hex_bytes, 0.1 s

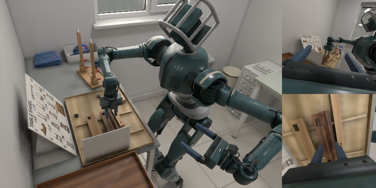R -115 786 821, 0 100 0, 90 0 43, 38. L 221 574 508, -77 -14 62, 63 0 78, 110. Base. Camera 876, 4 61 79, 100 -6 0

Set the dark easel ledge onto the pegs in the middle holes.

7FE804872800800800A72800800800800800800000800800800
